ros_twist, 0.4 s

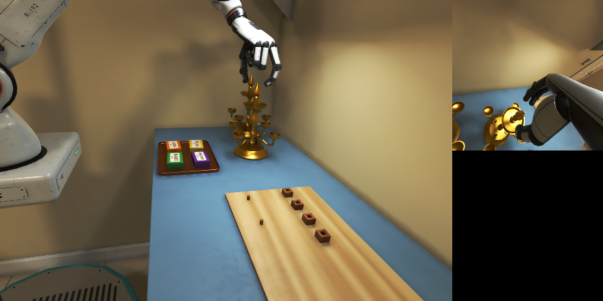R 769 155 281, 2 1 -100, 64 -77 1, 65, tips 21 24 176, 34 110 178, 9 110 178, -14 57 94, -30 56 84. Base. Camera 393 -678 392, 29 87 -39, 95 -30 5

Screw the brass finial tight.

twist: {linear: {x: -0.079, y: -0.020, z: 0.071}, angular: {x: 0.37, y: -0.31, z: 0.18}}
gripper: {position: 0.065}
thumb: {thumb_x: 0.000, thumb_y: 0.000, thumb_z: 0.000}
index: {index_x: 0.000, index_y: 0.000, index_z: 0.000}
middle: {middle_x: 0.000, middle_y: 0.000, middle_z: 0.000}
ring: {ring_x: 0.000, ring_y: 0.000, ring_z: 0.000}
little: {little_x: 0.000, little_y: 0.000, little_z: 0.000}
cmd_vel: {linear: {x: 0.000, y: 0.000}, angular: {z: 0.000}}
